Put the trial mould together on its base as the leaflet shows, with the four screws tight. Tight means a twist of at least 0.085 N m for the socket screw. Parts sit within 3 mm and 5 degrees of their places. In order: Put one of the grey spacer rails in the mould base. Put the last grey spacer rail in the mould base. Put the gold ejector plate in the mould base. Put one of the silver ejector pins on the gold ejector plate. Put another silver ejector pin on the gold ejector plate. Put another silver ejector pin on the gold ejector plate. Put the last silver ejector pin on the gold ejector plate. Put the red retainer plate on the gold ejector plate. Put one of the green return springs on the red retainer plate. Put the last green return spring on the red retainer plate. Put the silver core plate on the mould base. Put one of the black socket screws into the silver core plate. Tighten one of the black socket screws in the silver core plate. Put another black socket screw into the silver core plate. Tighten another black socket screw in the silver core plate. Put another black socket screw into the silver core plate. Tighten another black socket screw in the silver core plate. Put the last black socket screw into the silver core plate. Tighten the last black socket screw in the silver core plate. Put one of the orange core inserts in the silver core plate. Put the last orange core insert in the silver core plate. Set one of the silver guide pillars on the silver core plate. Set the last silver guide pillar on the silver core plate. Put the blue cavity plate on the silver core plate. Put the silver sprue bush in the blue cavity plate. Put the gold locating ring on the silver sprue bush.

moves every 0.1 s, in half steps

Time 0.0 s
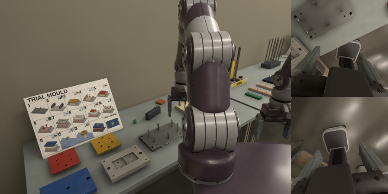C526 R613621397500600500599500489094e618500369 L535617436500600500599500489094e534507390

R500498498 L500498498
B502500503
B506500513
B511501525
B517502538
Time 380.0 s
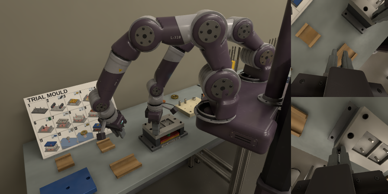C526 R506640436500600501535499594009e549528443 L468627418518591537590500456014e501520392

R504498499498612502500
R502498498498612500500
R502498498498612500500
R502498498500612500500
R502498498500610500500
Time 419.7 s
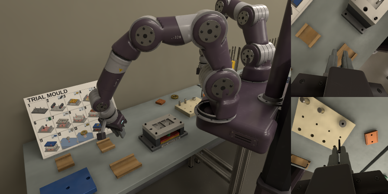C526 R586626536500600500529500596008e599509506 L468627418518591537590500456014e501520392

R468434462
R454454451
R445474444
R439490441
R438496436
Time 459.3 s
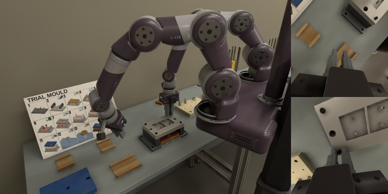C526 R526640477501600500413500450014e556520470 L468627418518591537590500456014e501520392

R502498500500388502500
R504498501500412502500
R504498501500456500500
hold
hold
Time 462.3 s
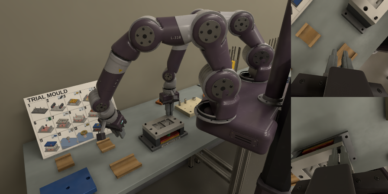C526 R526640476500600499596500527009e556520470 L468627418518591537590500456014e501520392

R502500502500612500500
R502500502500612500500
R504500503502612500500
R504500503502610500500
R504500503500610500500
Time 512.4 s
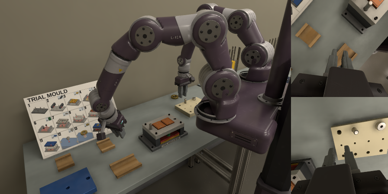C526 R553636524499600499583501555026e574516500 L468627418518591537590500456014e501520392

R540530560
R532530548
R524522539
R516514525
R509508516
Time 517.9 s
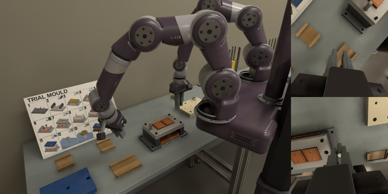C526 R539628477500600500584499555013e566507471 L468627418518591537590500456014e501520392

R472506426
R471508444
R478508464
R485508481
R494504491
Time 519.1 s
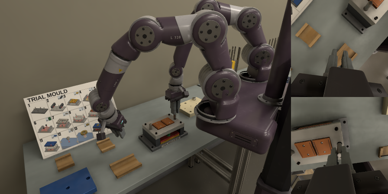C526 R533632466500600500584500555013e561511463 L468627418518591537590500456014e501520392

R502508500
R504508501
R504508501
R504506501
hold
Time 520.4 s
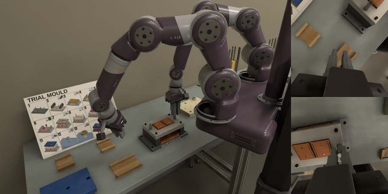C526 R533634467499600499583501555013e560512463 L468627418518591537590500456014e501520392

R506518501
R506518501
R504512501
R504508501
R504506501
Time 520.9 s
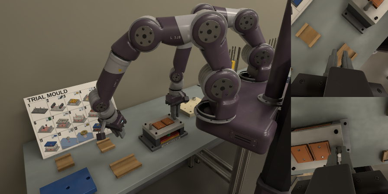C526 R533638466499600500583501556013e558515463 L468627418518591537590500456014e501520392

hold
hold
hold
R504504501500500498514
R504504501500500498511
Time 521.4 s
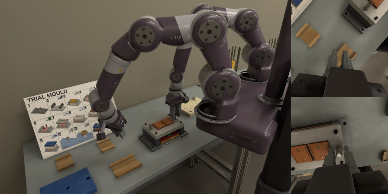C526 R533638467500600500583500556027e558515463 L468627418518591537590500456014e501520392

R502500500
R502492500
R502482500
R502472500
R502458498
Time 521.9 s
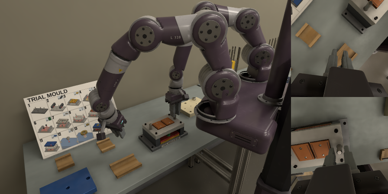C526 R533634467500600500583500556024e559513463 L468627418518591537590500456014e501520392

R502450498
R502464498
hold
hold
hold
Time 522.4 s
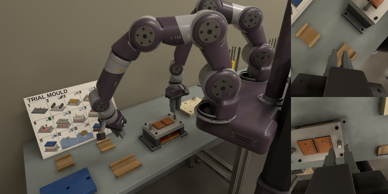C526 R533629466500600500583500556024e563508462 L468627418518591537590500456014e501520392

R504498501
R502498500500502502500 L504498501498498500500
R494496499497504508500 L507496507493488495500
R486494500494504511500 L509496518486478487540
R480492500492506513500 L513494533484472485540
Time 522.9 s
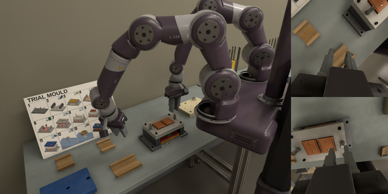C526 R530628466495600498584506554024e563508463 L469627420520592533594492466045e500519394

R475490502491506515500 L516492546483468483537
R473490501491506515500 L519490552483468483500
R469488501491506515540 L521490556485470483500
R467486500491506515540 L520488558484470485500
R466486498491506515537 L520488560484470485500
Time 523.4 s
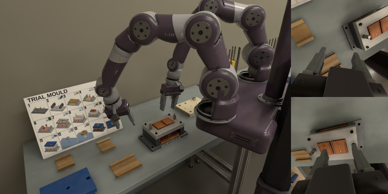C526 R522625466482598490585521548064e566508465 L473624435526594524597475497066e501518404

R468486498491506515500 L518490558484470485500
R465484500491506515500 L518490558485470483500
R469486501491506515500 L518488558485468483500
R474488499493504517500 L517488554485470483500e491502539
R478490498493504517500 L515492539485470483500
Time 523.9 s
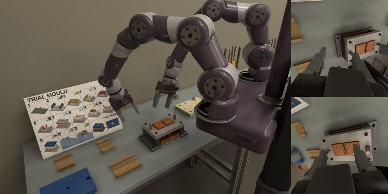C526 R513622466468594485584535542067e569510466 L477622450534592518589462527066e500519415

R480490499491506515500 L512494524486472485500e484502524
R488492500 L506496511491482492500
hold
hold
hold
hold
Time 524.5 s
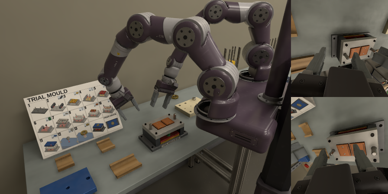C526 R511621466464591483583540538067e572512467 L478622452536592517583460539066e498519418

B500505501
B501513503
B502523505
L497500493 B503533506
B503542508
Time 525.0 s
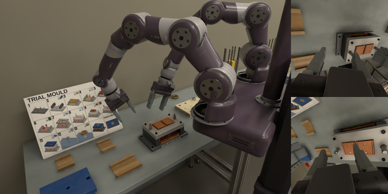C526 R504621460463591482582541539067e564512460 L472622445536592517583460540066e492519411

B503550510
B504556512
B504561512
B504564513
B505568514
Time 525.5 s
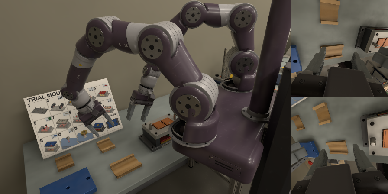C526 R483621438464591481581541542067e541512438 L451622422536592519581460543066e470519386

B505569514
B505569514
B504567513
B504562512
B504558512
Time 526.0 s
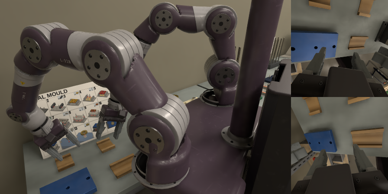C526 R453622404466592479579540547067e514512411 L422622387535591521578460547066e446519355

L506496503500500500500 B504552511
B503544509
L504498503 B503536507
B502527506
B501518504
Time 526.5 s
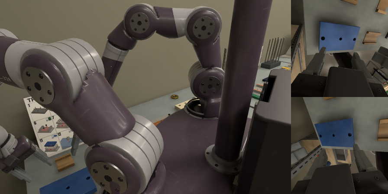C526 R437621385466592478577540549067e498512394 L407622366534591522577459549066e432519336

hold
hold
hold
hold
hold
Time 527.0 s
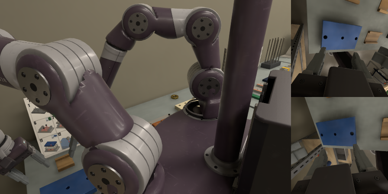C526 R437621384466591477577541549067e496512392 L406622365534591522577460550066e431519334

hold
hold
hold
hold
R496528501 L505526505
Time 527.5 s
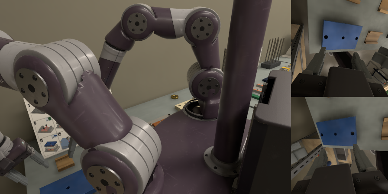C526 R436621384466591478577540550067e496512392 L406622365534591522577459550066e430519334

R490556500500502502500 L509554506500502500500
R492572499 L508570503
R498574498 L506572503
R502576498 L506576503
R502574498 L506576503
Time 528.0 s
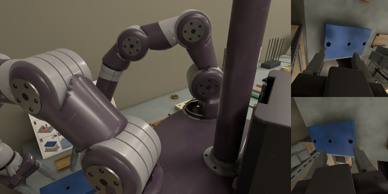C526 R434639383466591478577541549067e492528392 L407639366535591522577459549066e426532337

R502568498 L506568501
R500558500 L504556501
R498540498 L506538503
R498524498 L506522503
R502510498 L506508503
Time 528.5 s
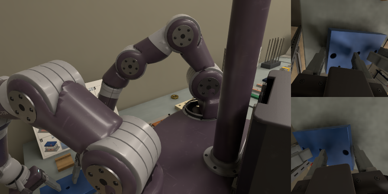C526 R433653383466591478577541549067e489541392 L408653366535591522577459549066e423543338

hold
hold
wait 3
R502498500
R500496500
hold
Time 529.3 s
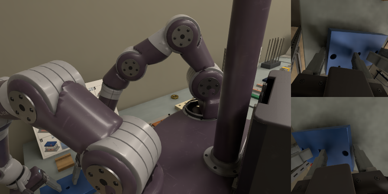C526 R433653382465591478577541549067e489541392 L408653366534591522577459549067e424543338

hold
hold
R504502499500500500505 L504500499500500500505
R505504497 L506500499
R503506496 L506502499
R500506498 L506502501
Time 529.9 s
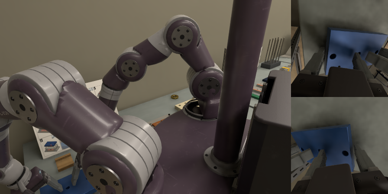C526 R433654382466591478577541549072e489542392 L408654366534591522577459549072e424543338

R500504498 L504502501
hold
hold
hold
R500496500 L506498503
R498496500500498500500 L508498503
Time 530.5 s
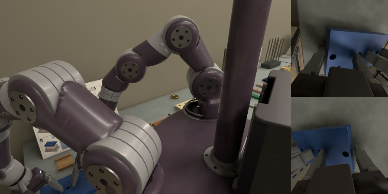C526 R433654382466591478577541549072e489542392 L409654366534591522577459549072e424543339

R496496497 L510498504500498498500
R494494497500500502500 L512498502
R492490499499500504500 L514498502501500496500
R490488498 L515498505
R489486496 L513496504
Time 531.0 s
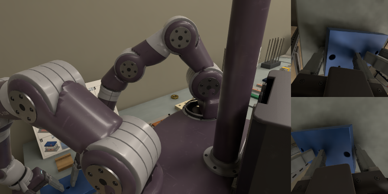C526 R432654382466591478577540550073e488542392 L409654367534591522577459550073e424543339

R489486496497500506500
R489486496497500506500 L511494504
R490484496 L513490504
R490482496 L513486504
R493482495 L514488502
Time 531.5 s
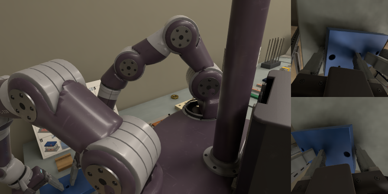C526 R432653382466591478577541549073e489541392 L409653367534592521577460550073e424542339

L514490502
hold
hold
hold
R490486498 L513494504
R490480498 L513488504
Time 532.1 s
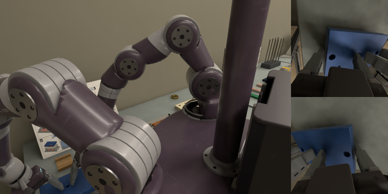C526 R432652381466591478577541549073e489540392 L409652367534591521577460550073e424541339

R490472496 L513482504
R490468496 L513476504
R490462496 L513468504
R490456498 L514460502
R490450498 L514454502
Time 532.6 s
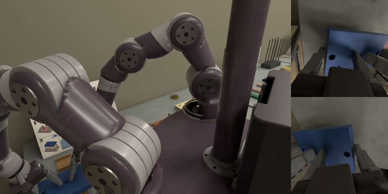C526 R432646382466591478577541550073e490534392 L409646367534592522577460550073e426536338

R490446498 L513450504
R490444496 L513450504
R490444496 L514452502
R490446496 L514452502
R490448498 L513454504
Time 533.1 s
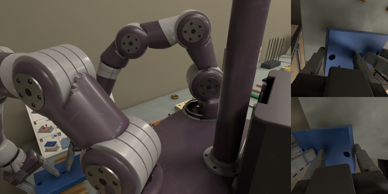C526 R432635382466591478577541550073e491523391 L409635367534592522577460550073e429526337

R490454498 L511460504
R490460498 L512466502
R490468496 L512472502
R490474496 L511478504
R490480496 L511486504503502496500
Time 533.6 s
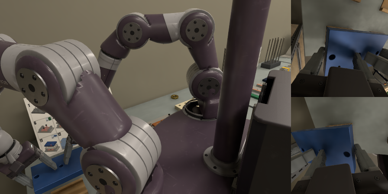C526 R432627382466591477577541550073e493517391 L409627367534592522577460550073e431521336

hold
hold
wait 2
B500499500
B499497500
B499495500
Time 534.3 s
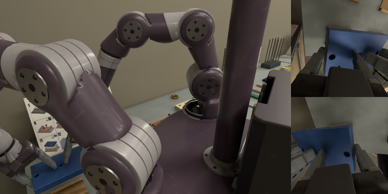C526 R432626382466591478577541550073e493517392 L409626367534591522577459550073e431521336

B499494500
B498493500
B498492500
B498491500
B498490500
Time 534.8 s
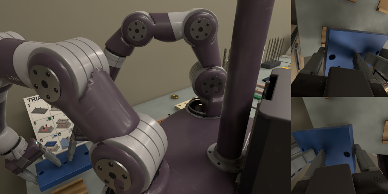C526 R435626384466591478577541550073e496517394 L412626369534591522577459550073e434521339

B497490499
B497490499
L514496502 B497490500
B498490500
B498490500
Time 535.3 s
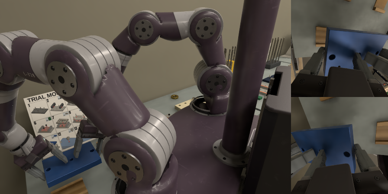C526 R440626388466591478577541549073e501517398 L417626373534591522577459550073e438521342

B498491500
B498492500
B498493500
B498494500
B499496500
